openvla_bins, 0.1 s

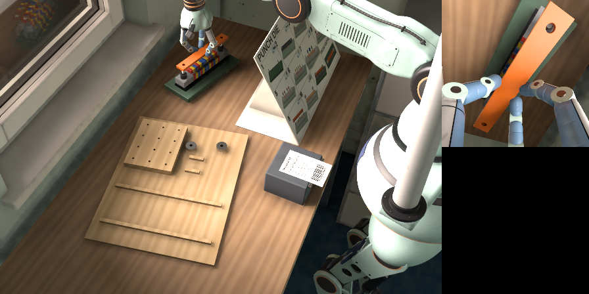R -62 -293 1645, 7 68 73, -77 -43 47, 23, tips 0 -29 147, 10 9 144, -13 9 143. Base. Camera 1149, 1 -66 -75

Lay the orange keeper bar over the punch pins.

127 129 129 128 128 128 14 128 128 128 128 128 128 128 128 128 128 128 128
